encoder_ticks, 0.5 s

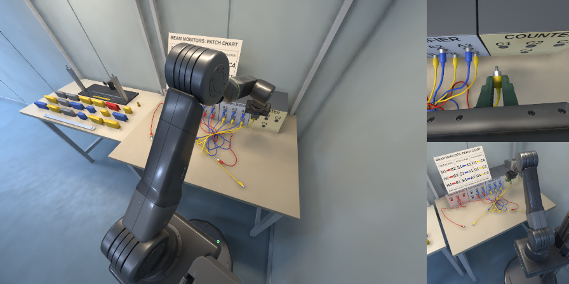R joints 91 50 59 10 48 -23, 18 -706 1002, 13 -39 -91, -96 -30 -1, 13. Torso joints 494. Base. Head -57 50. Camera -130 -68 1531, 35 -54 -77, -84 -54 0
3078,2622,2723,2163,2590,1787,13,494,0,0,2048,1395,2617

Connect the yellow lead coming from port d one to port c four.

3132,2748,2619,2171,2568,1756,0,495,0,0,2048,1395,2617
